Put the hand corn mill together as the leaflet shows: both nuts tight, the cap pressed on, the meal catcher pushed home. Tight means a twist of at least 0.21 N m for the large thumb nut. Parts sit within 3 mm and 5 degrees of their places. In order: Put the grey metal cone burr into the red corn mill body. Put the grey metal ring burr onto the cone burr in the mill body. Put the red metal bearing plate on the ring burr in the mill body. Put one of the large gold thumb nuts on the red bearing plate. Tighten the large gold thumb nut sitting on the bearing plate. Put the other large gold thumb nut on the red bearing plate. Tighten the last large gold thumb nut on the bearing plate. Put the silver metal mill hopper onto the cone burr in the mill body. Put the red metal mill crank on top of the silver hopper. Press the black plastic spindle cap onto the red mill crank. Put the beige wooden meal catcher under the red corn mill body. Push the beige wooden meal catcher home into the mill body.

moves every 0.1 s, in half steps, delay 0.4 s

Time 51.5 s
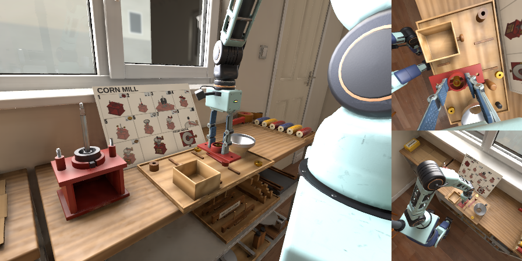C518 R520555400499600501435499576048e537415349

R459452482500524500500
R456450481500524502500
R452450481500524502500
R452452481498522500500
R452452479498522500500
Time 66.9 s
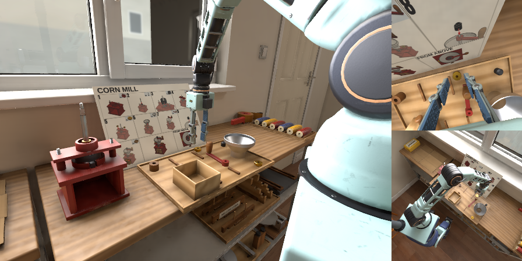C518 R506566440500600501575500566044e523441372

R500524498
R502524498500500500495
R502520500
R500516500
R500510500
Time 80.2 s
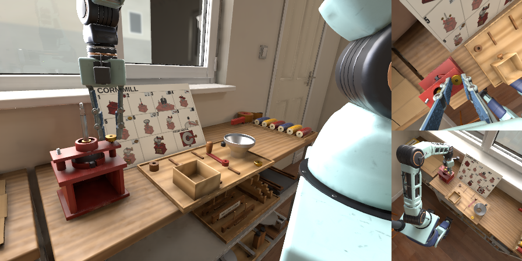C518 R445540374501600501599499512029e501423326

R500506500500602500500
R500506500502602500500
R500506500502602500500
R500506500502604500500
R500506500502602500500
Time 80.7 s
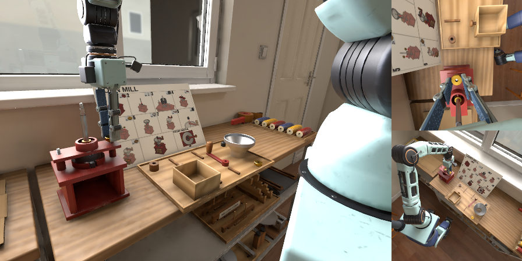C518 R445540374502600500574499432029e497425320

R500506500502602500500
R500506500502594500500
R500504500502560500500
hold
hold
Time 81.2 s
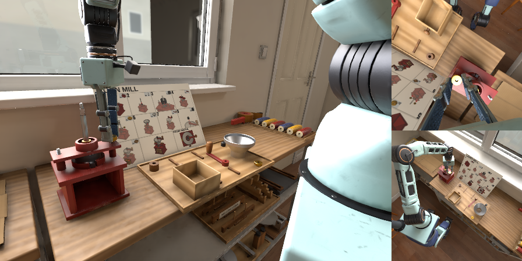C518 R445540373501600499477499403029e491429312

hold
R500506500502502500515
R500506500502502500507
hold
hold
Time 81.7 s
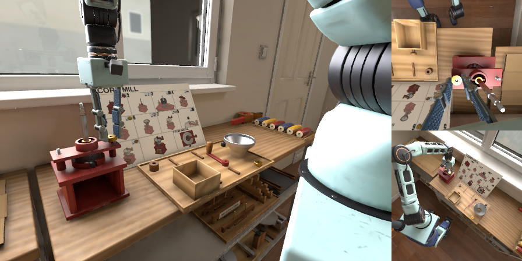C518 R445540373501600499445499417029e490430310

R500498500
hold
hold
hold
R500500500500454500500
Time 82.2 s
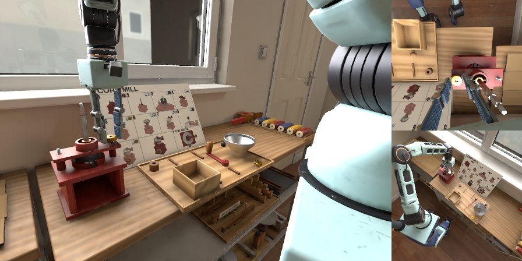C518 R445541373501600500444500417036e490431310

R500500500498410498500
R502500502498394498500
R500500500498394500500
R500500498500394500500
R500500500500394500500
R500500500498394500500
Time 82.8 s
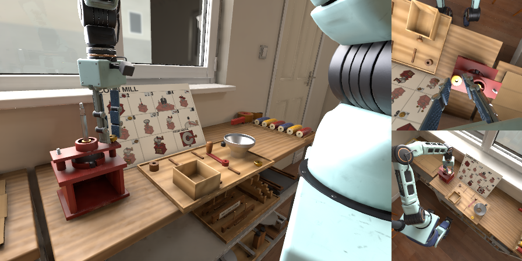C518 R445541373502600499484500401036e491429312

R500500500498396500500
R500500500500396500500
R500502500500396500500
R500500500498394498500
R500500500498394498500
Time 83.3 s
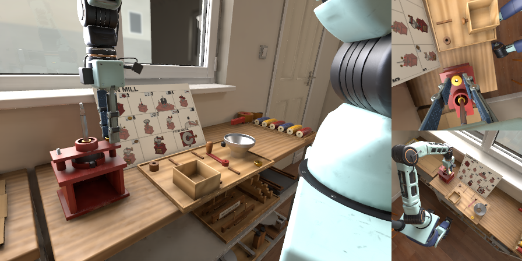C518 R445541374502600501582499443036e498425321

R500500500498396500500
R500500500498394500500
R500498500500394500500
R498498500500394500500
R500500500498394498500
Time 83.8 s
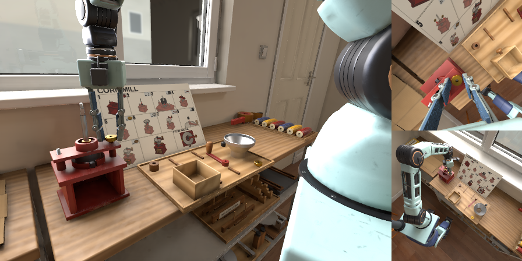C518 R445541374502600501596498529036e501423327

R500502500498394498500e509500519
R500502500498394500500
R502500500500394500500
R502500502500396500500
R500500500498396500500
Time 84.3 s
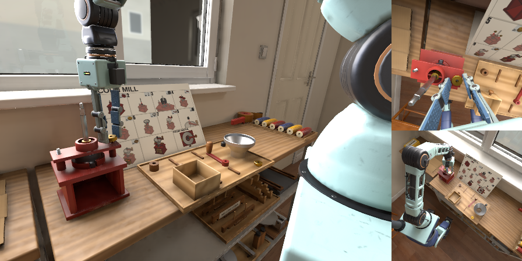C518 R444541375501600501515499599036e506422335

R500500500498392500500
R500500500500392500500
R500500500500396498500
R500500500500394498500
R500500500498394500500
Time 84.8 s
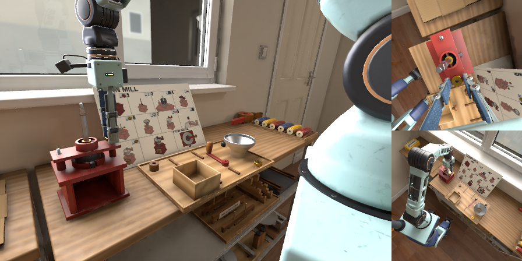C518 R444541374500600500424500565036e510422341

R500500500498400500500
R500502500500440500500
R498500500500480500500
R500500500
hold
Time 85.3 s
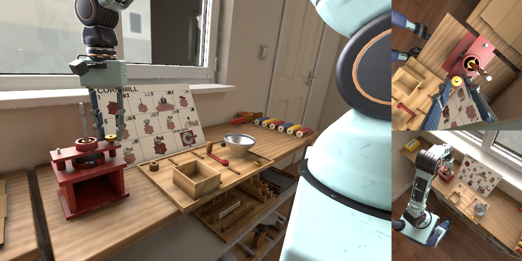C518 R444541373500600500404500473036e514424348

hold
hold
R500500500500500500464
hold
hold
hold
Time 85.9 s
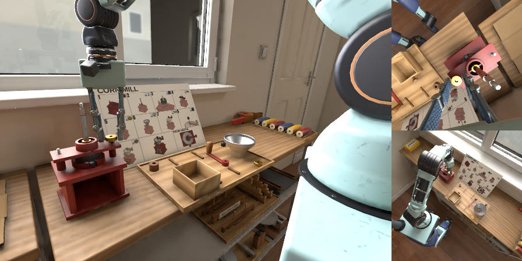C518 R444541373501600500407500464036e515424349

hold
hold
hold
hold
R500500498500544500500
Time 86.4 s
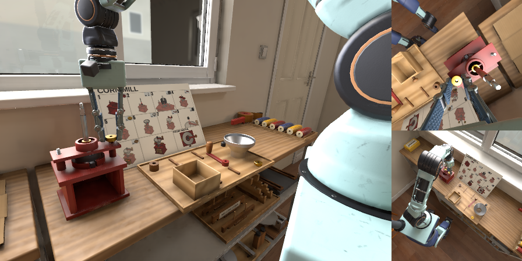C518 R444541373501600500407500464028e515424349

R500500498500590500500
R500500498502606500500
R500500500502606500500
R500500500502606500500
R500500500500606500500
R500500500502606502500
R500500500502604500500
